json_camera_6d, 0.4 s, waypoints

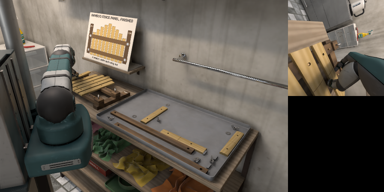R -459 -133 1526, 37 61 70, -77 -22 60, 19, tips 15 23 124, 15 70 125, 7 46 62. Base. Camera 650, 0 -89 -46
{"arm": {"position": [-0.459, -0.133, 1.526], "rotation": [-0.521, 0.760, -0.389, -0.769, -0.220, 0.601], "gripper": 0.019, "thumb": [0.015, 0.023, 0.124], "index": [0.015, 0.070, 0.125], "middle": [0.007, 0.046, 0.062]}, "base": [0.000, 0.000, 0.000]}

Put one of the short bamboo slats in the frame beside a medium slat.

{"arm": {"position": [-0.457, -0.130, 1.526], "rotation": [-0.521, 0.759, -0.391, -0.767, -0.216, 0.604], "gripper": 0.004, "thumb": [0.015, 0.031, 0.122], "index": [0.016, 0.061, 0.123], "middle": [0.007, 0.045, 0.063]}, "base": [0.000, 0.000, 0.000]}
